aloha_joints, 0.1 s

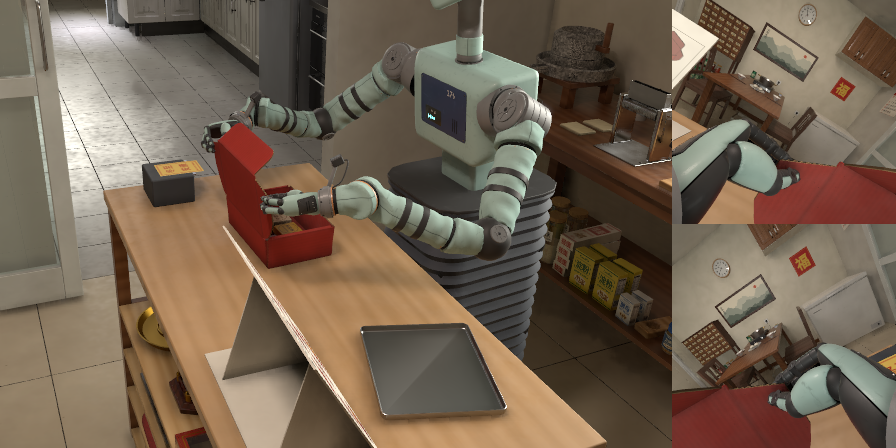R joints 35 37 -11 98 56 -41 94, 635 -181 192, 42 88 -22, 90 -44 -3, 0, tips 13 34 104, 18 44 105, 3 44 105. L joints 40 37 -17 95 57 -39 93, 646 144 193, 36 -91 -22, -93 -38 3, 0, tips 12 -33 104, 15 -43 105, 3 -44 104. Torso joints 246. Base. Camera 1242 1450 877, -45 -77 -46, -87 48 5
[0.692, 0.639, -0.297, 1.652, 0.995, -0.677, 1.630, 0.00, 0.012, -0.033, 0.104, 0.015, -0.043, 0.105, 0.003, -0.044, 0.104, 0.604, 0.645, -0.197, 1.717, 0.979, -0.721, 1.635, 0.00, 0.013, 0.034, 0.104, 0.018, 0.044, 0.105, 0.003, 0.044, 0.105, 0.246, 0.000, 0.000, 0.000]

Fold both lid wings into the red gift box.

[0.691, 0.639, -0.296, 1.651, 0.994, -0.676, 1.630, 0.01, 0.018, -0.066, 0.084, 0.016, -0.021, 0.092, 0.004, -0.034, 0.098, 0.606, 0.648, -0.197, 1.715, 0.983, -0.721, 1.634, 0.00, 0.018, 0.066, 0.084, 0.015, 0.020, 0.091, 0.004, 0.032, 0.098, 0.246, 0.000, 0.000, 0.000]
